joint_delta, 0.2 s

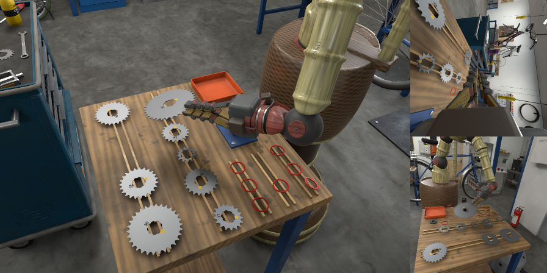R joints -23 19 54 79 -76 81 60, 586 -48 161, 25 -94 -25, 11 -23 97, 1. Torso joints 255. Base. Camera 1000 391 668, -51 -48 -71, -71 71 3

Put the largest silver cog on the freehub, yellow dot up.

R449547501469563607539499 B500500500
